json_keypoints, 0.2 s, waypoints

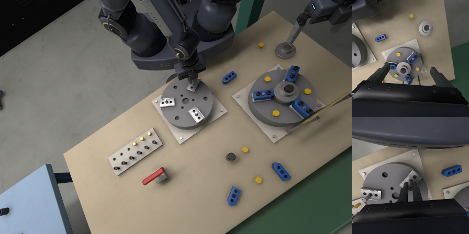R 271 24 126, -1 0 -100, -18 98 1, 11. L 302 401 293, 0 0 -100, 0 100 0, 110. Base. Camera 638 22 763, -31 -14 -94, 13 97 -19
{"right": {"points": [272.7, 23.5, 246.1, 274.2, 8.8, 126.0, 268.7, 39.0, 126.2]}, "left": {"points": [302.5, 400.8, 412.6, 302.3, 465.7, 292.5, 302.3, 335.7, 292.6]}, "base": [0.0, 0.0, 0.000]}

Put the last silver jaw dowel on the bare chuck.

{"right": {"points": [272.5, 23.3, 243.2, 273.0, 13.9, 123.1, 269.5, 33.6, 123.2]}, "left": {"points": [302.6, 400.6, 412.6, 302.3, 465.6, 292.6, 302.3, 335.6, 292.6]}, "base": [0.0, 0.1, 0.000]}
